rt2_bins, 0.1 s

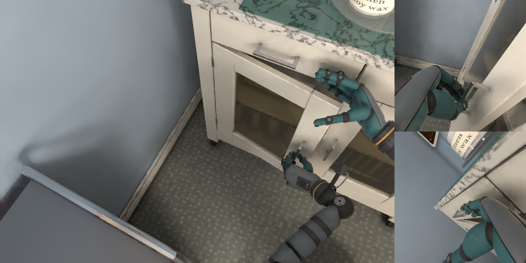R 536 -19 838, 46 89 0, 88 -45 12, 96, tips 15 -12 123, 21 106 124, 4 106 125, -13 107 122, -28 104 102. L 538 -36 469, 73 -36 -58, -45 -89 0, 4, tips 14 -38 124, 20 -57 125, 4 -57 126, -12 -51 122, -28 -53 109. Camera 237 297 1475, 43 -5 -90, -29 -95 -8

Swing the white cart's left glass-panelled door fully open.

0 128 128 128 128 128 128 0 128 128 128 128 128 128 128 128 128 128 128 128 128 128 128 120 144 128 128 128 126 255 128 128 128 128 128 128 128 128 128 128 128 128 128 128 128
